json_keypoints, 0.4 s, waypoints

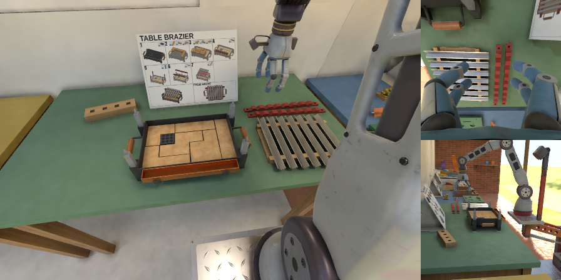R 819 -97 189, -1 0 -100, 100 0 -1, 77, tips 18 -46 146, 18 46 146, -18 46 147, -18 -46 147. Base. Camera 307 179 503, 65 -9 -76, -14 -99 0
{"arm": {"points": [820.0, -96.9, 309.0, 771.0, -96.7, 189.3, 867.7, -96.3, 188.8], "thumb": [18.3, -46.3, 146.4], "index": [18.4, 46.4, 146.4], "middle": [-18.4, 46.3, 146.5], "ring": [-18.4, -46.1, 146.5]}, "base": [0.0, 0.0, 0.000]}

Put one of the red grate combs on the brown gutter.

{"arm": {"points": [871.9, -167.6, 271.0, 819.4, -168.1, 151.1, 924.2, -167.6, 151.0], "thumb": [18.3, -50.8, 146.4], "index": [18.4, 51.6, 146.4], "middle": [-18.4, 51.5, 146.6], "ring": [-18.4, -51.5, 146.6]}, "base": [0.0, 0.1, 0.000]}
